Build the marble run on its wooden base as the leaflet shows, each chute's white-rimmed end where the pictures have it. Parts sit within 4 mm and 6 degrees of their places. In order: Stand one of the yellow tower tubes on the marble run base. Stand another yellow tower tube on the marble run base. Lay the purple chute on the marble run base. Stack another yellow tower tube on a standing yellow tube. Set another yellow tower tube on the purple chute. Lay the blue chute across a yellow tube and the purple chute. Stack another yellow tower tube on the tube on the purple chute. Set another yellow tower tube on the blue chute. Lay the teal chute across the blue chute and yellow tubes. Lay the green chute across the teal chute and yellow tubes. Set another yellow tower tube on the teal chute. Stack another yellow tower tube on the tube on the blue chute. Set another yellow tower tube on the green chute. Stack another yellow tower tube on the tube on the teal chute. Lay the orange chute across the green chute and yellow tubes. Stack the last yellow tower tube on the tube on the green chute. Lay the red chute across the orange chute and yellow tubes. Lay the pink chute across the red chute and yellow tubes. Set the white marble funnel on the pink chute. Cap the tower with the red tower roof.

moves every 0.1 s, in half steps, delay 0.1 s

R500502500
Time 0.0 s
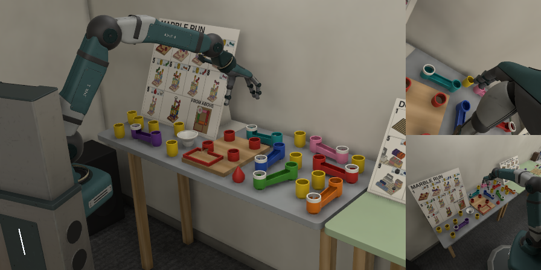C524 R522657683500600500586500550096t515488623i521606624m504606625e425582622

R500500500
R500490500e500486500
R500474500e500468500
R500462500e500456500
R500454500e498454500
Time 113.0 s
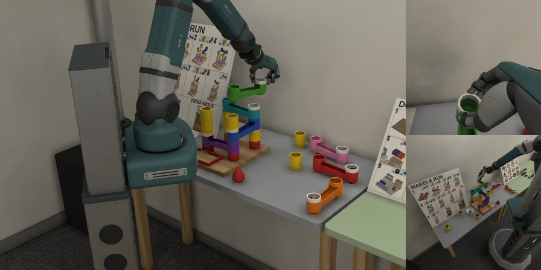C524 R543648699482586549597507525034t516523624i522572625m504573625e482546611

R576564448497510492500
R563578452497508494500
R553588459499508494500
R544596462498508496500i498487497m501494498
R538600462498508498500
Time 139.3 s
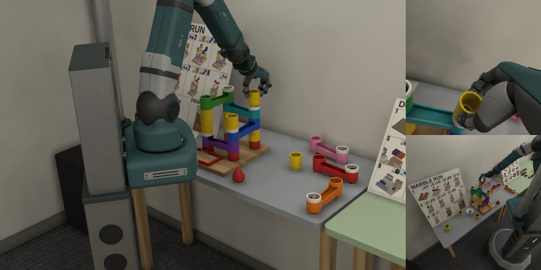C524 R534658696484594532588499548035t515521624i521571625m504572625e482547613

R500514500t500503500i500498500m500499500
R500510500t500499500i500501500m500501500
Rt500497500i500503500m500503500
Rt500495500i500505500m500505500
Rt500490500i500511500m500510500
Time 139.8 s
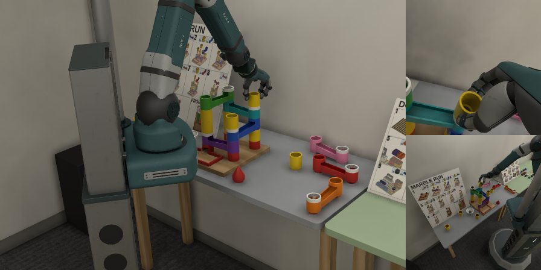C524 R534659696484593532588499548038t515520624i521573626m504573625e483548615

Rt500492500i500509500m500508500
Rt500495500
Rt500499500i500501500
R500494498
R502476496
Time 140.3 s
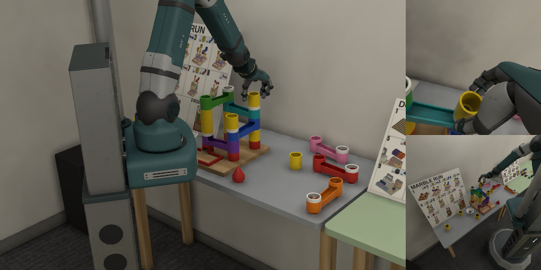C524 R534660696484593532588499548057t515511624i521583626m504582625e483548615

R509474487496500500500
R519492474492500499500
R531518459490502499500
R542540446488504499500
R551558435486506501500
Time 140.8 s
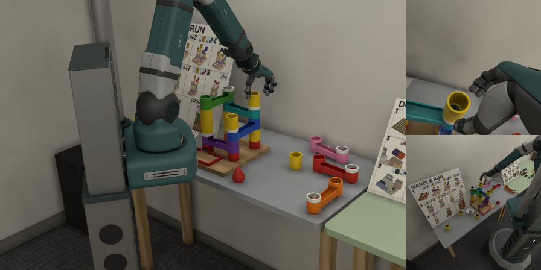C524 R538657691485595527588500547056t515511624i521582626m504582625e483546611

R557570434488508501500
R559574434490508499500
R561576434492508497500
R559574436492508495500
R557572438494508495500
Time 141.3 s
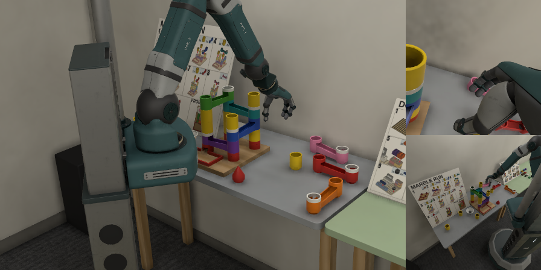C524 R550672676487597519591504542056t515511624i521582626m504582625e495552615

R550566443497508494500
R541560452499506494500
R530548465499504494500
R523536474498504496500
R516522482
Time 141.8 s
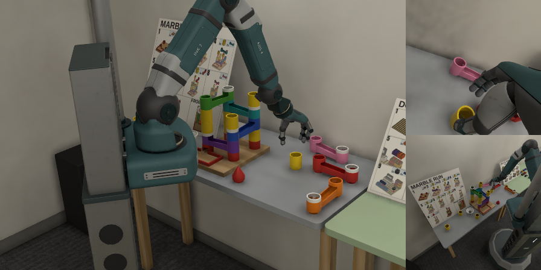C524 R564689662492598516594501535056t515511624i521582626m504582625e508561617

R507512491500502498500
hold
hold
hold
R500520496
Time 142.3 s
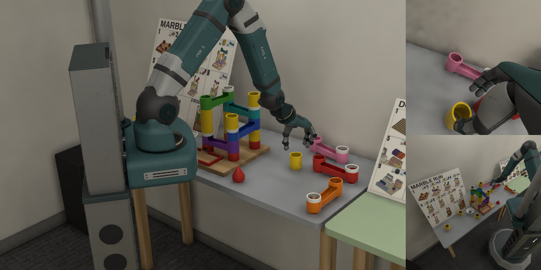C524 R566692660494598516594500534056t515511624i521582626m504582625e510562617

R498538496
R498546498
R498542500t500504500i500496500m500496500
R498532500t500505500i500498500m500499500
R500520500t500505500i500496500m500496500
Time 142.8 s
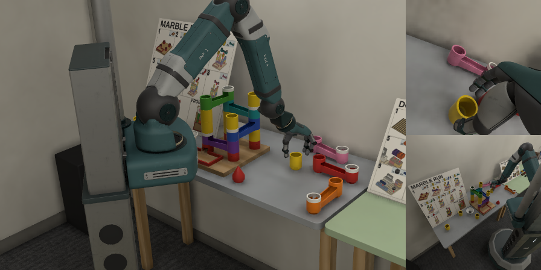C524 R566700659494599516594500534055t515512624i521582626m504582625e515567619

R500512498i500499500m500496500
R498508498t500504500i500496500m500497500
R498508498i500495500m500496500
Rt500504500i500494500m500495500
Rt500504500i500494500m500495500
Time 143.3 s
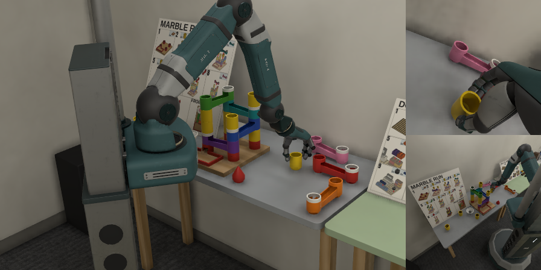C524 R565702659494598516594500534044t515518624i521576626m504577625e516569620

R500504500t500504500i500495500m500495500
Rt500501500i500498500m500499500
Rt500506499i500496499m500499499
R500500500t501511498i500493498m500498499
R498486500t501513497i500491498m500497499
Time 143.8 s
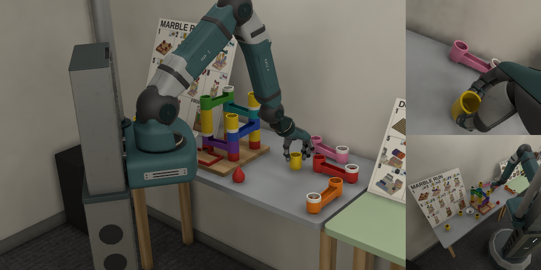C524 R565702659494598516594500534037t515520624i521572626m504572625e516569620

R494466501500498500500
R483446506500496500500t501513497i499490498m500496499
R470434513500494500500
R455426521500490500500
R443424528500488500500
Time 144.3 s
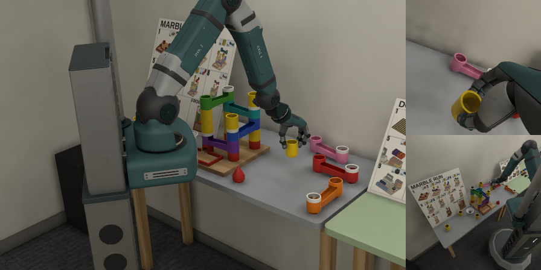C524 R561689661494599516593500537035t515522624i521572625m504571625e508561617

R435426529500486502500
R431428527500486502500
R429430529500484500500
R427430528500484500500
R425432528500482502500
